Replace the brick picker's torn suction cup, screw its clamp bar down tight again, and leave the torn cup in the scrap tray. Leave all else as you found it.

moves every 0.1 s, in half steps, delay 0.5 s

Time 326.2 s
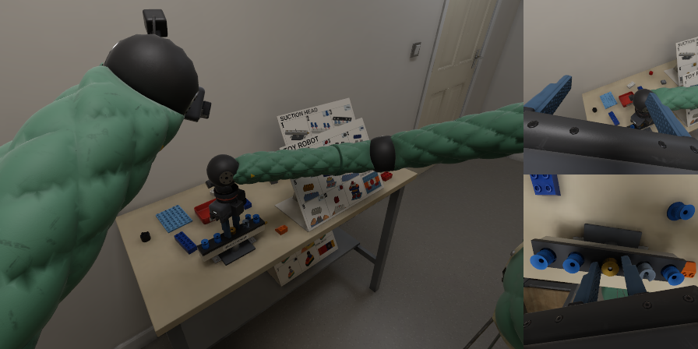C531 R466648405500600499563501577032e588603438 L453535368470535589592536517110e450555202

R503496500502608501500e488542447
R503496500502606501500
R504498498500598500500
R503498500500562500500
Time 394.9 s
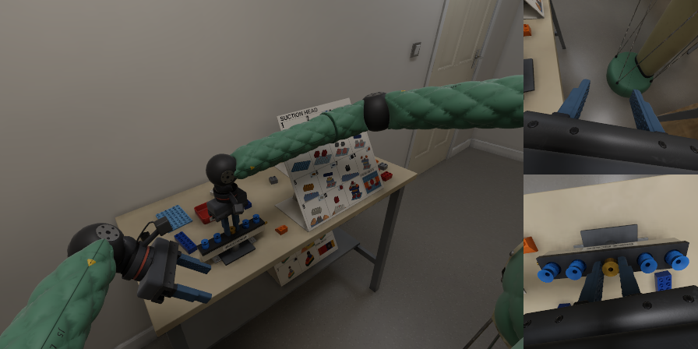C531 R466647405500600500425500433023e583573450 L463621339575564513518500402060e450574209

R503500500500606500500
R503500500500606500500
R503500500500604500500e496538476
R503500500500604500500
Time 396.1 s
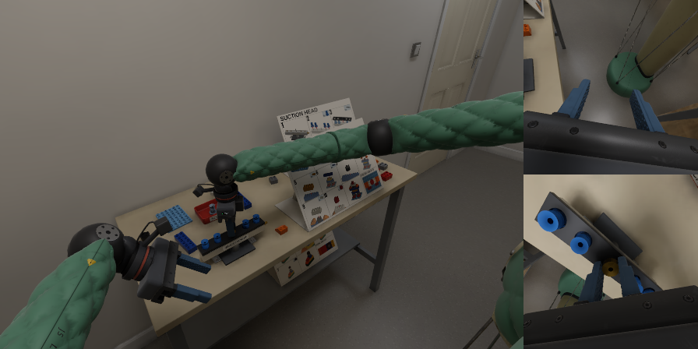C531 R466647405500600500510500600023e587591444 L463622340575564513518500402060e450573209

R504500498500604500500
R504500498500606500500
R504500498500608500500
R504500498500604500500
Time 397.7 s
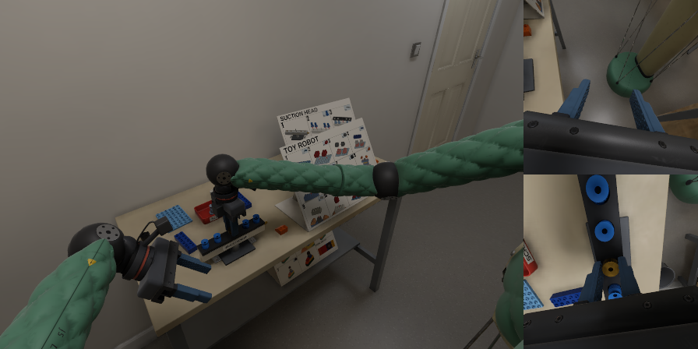C531 R466647405500600500564500424023e588619424 L463621340575564513517500402060e450574209

R503496500500416500500
R503496500499396502500e488458531
R503496500499396502500
R503496500500396500500
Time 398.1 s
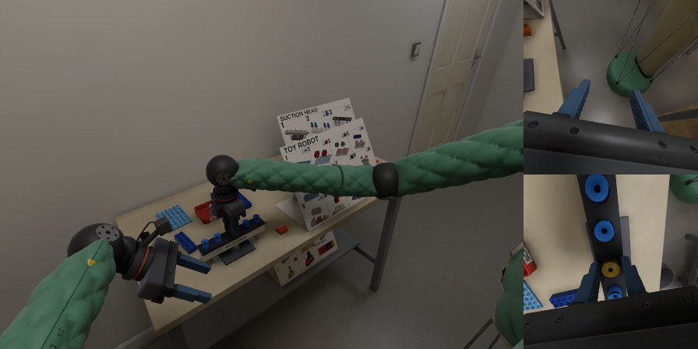C531 R466648405500600500565500424032e588619424 L463622339575564513518500402060e450574209

R503494500500394500500
R503496500500396500500
R503496500499394502500e486462517
R503494500497394500500
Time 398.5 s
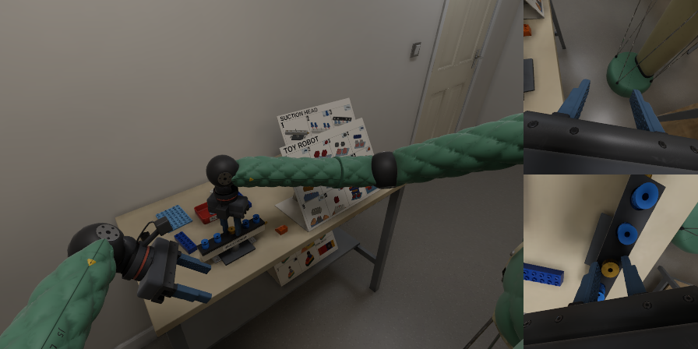C531 R466648405500600500597500476032e589613430 L463622340575564513518500402060e450574209

R504496498500394500500
R503496500500396500500
R503496500500394500500
R502494501499394502500e485470506
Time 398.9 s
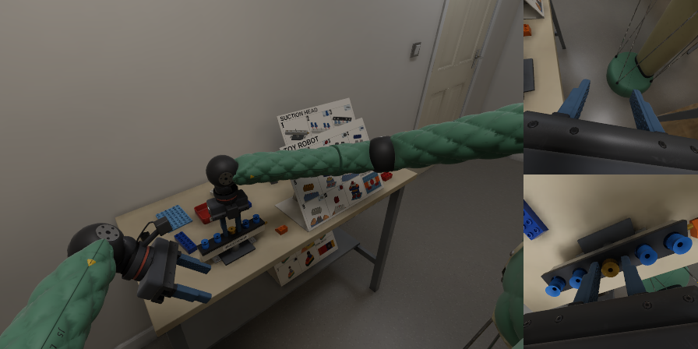C531 R466648405500600501585500553032e588603437 L463621339575564513518500402060e450574209

R503496500500396500500
R504498498500396500500
R503494500500396500500
R503496500498394499500
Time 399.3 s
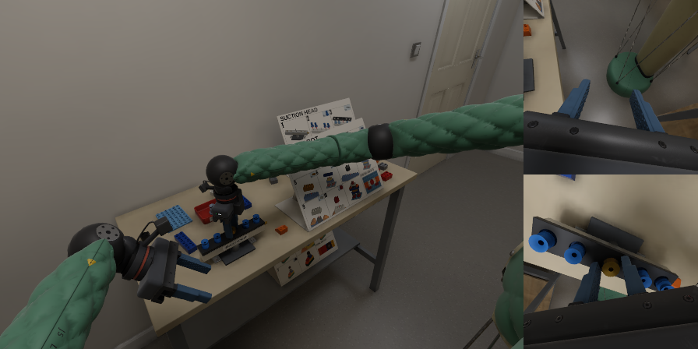C531 R466648405500600500531500595032e587595442 L463621339575564513517500402060e450574209

R502496501498394499500e486478499
R503496500500396500500
R503496500499396502500
R503494500499394502500
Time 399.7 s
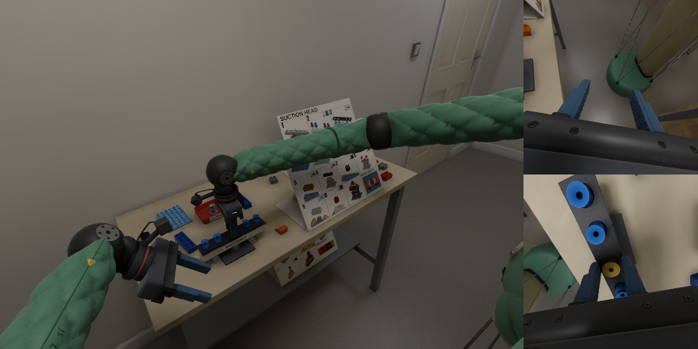C531 R466648405500600500445500584032e586587446 L463621339575564513517500402060e450573209

R503496500500394500500
R502496497500396500500
R503496500500394500500
R503496500500394500500e485488493
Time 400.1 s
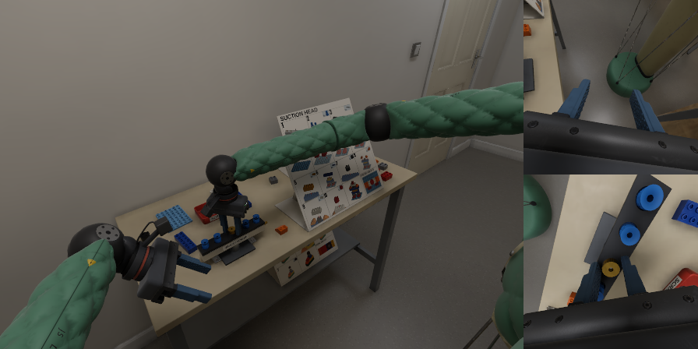C531 R466647405500600500402500519032e585581448 L463622339575564513517500402060e450574209

R503496500500396500500
R503496500500396500500
R503494500500400500500
R503496500500438500500
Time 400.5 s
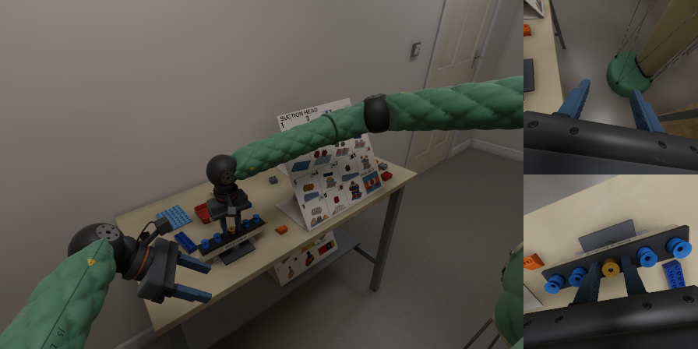C531 R466647405500600500419500442032e584574450 L463621339575564513517500402060e450574209

R503498500500478500500
hold
R503496500500500500468
hold
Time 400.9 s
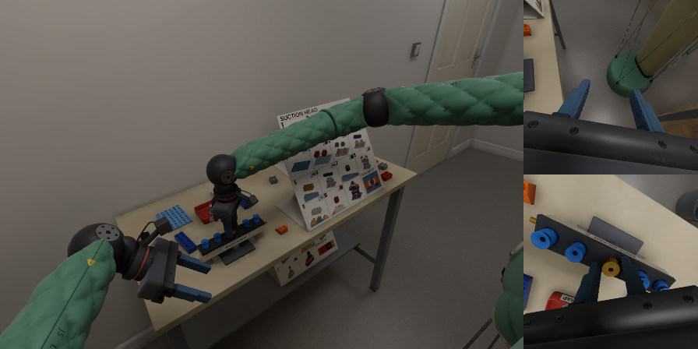C531 R466647405500600500474500403032e583569451 L463621339575564513518500402060e450574209

hold
hold
R503496500500508500500
R503496500500546500500
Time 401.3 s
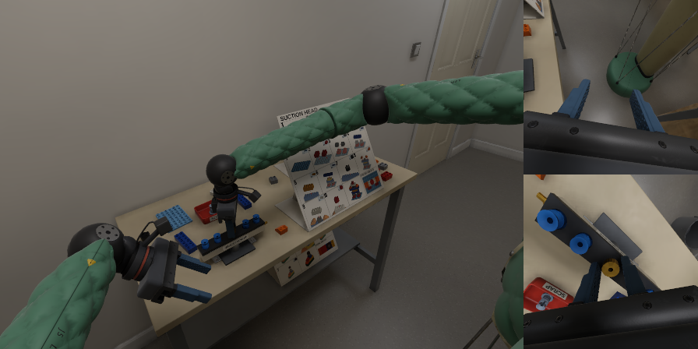C531 R466647405500600500502500400032e582568451 L463621339575564513518500402060e450574209

R503496500500588500500
R503496500500608500500
R503496500500612500500e497534485
R503496500500608500500
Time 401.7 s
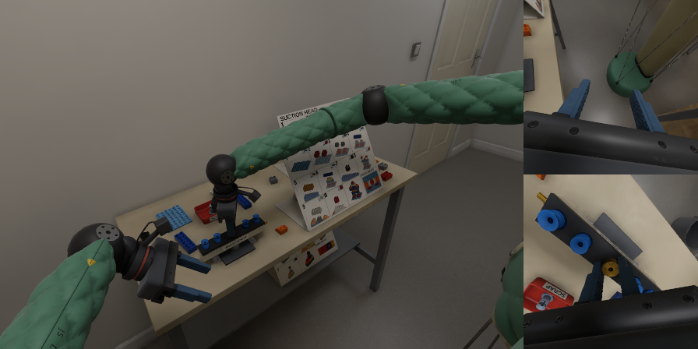C531 R466647405500600500501500400022e582568451 L463621339575564513518500402060e450574209

R503496500500610500500
R503496500500612500500
R503496500500610500500
R503496500500608500500e495536481
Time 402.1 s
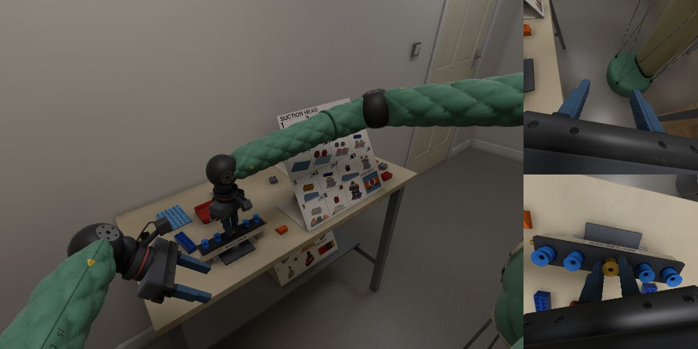C531 R466647405500600500440500420022e583570450 L463622339575564513518500402060e450574209

R503496500500608500500
R503496500500612500500
R503496500500612500500
R503496500500610500500
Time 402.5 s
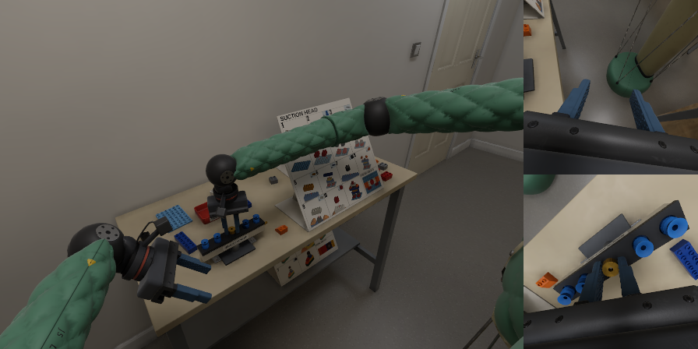C531 R466647405500600500400500491022e584576449 L463621339575564513518500402060e450573209

R503498500500612500500e494540475
R503498500500612500500
R503498500500612500500
R503498500500608500500
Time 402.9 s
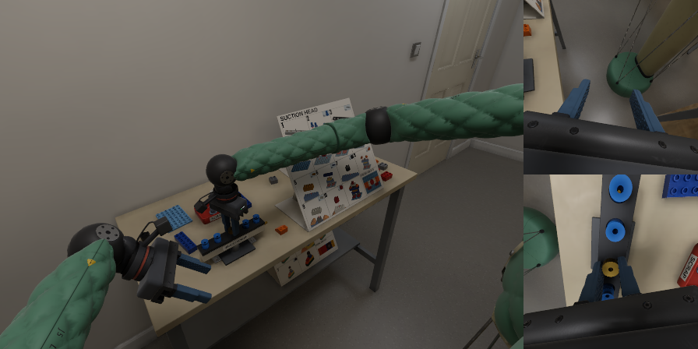C531 R466647405500600500419500559022e586583447 L463621339575564513518500402060e450573209

R503496500500608500500e493542469
R503498500500612500500
R503498500500612500500
R503498500500608500500
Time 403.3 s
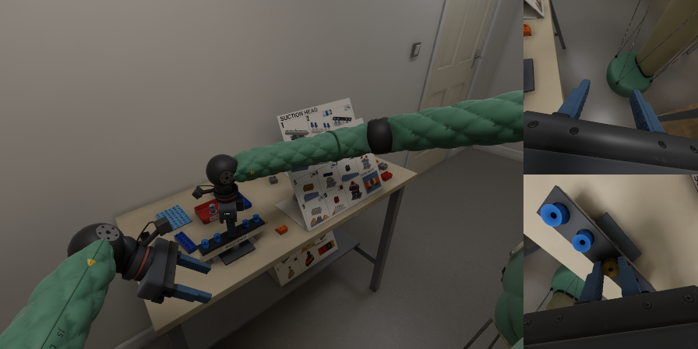C531 R466647405500600500500500600022e587590444 L463621339575564513518500402060e450573209

R503498500500608500500
R503498500500612500500e492546458
R503498500500612500500
R503498500500610500500
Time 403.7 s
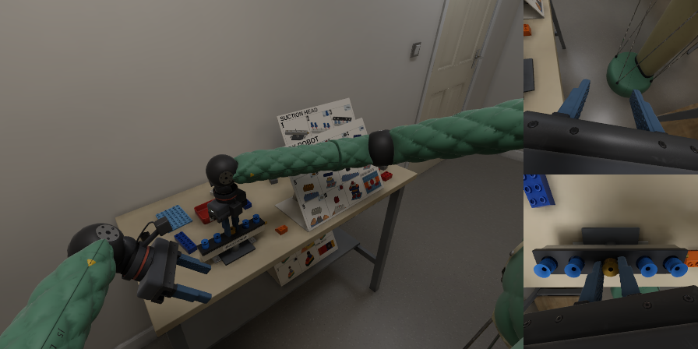C531 R466647405500600500575500567022e588599440 L463622339575564513518500402060e450574209

R503498500500610500500
R503498500500608500500e488542447
R503498500500604500500
R503498500499564502500
